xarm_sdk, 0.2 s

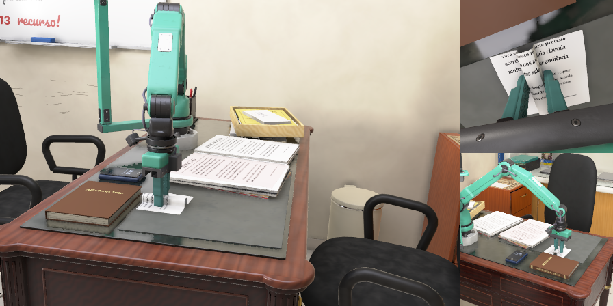R 471 -285 16, 0 0 -100, -63 78 0, 21. Camera 1385 -753 428, -78 56 -28, 58 82 4
arm.set_servo_cartesian([471.2, -285.4, 16.2, -179.9, 0.0, -140.9])
arm.set_gripper_position(166)

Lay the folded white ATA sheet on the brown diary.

arm.set_servo_cartesian([470.4, -284.3, 16.1, -179.9, 0.0, -140.9])
arm.set_gripper_position(158)
